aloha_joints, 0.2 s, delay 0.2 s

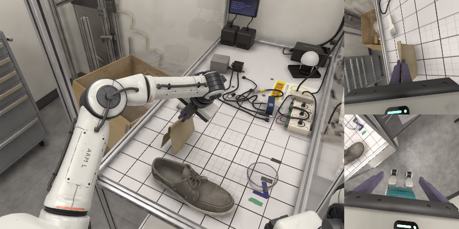R joints 130 -1 -79 62 -56 115 -105, 370 35 337, 0 0 -100, 0 -100 0, 128. L joints -35 132 6 69 103 -79 36, 430 678 124, -15 51 -85, 60 -63 -49, 4. Torso joints 280. Camera 214 -6 770, 19 73 -66, 96 -27 -2
[-0.615, 2.296, 0.111, 1.206, 1.794, -1.374, 0.632, 0.03, 2.272, -0.012, -1.376, 1.084, -0.980, 2.011, -1.839, 1.00, 0.280]

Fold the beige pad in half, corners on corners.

[-0.668, 2.353, 0.115, 1.188, 1.677, -1.487, 0.628, 0.00, 2.271, -0.009, -1.376, 1.089, -0.979, 2.008, -1.838, 1.00, 0.281]
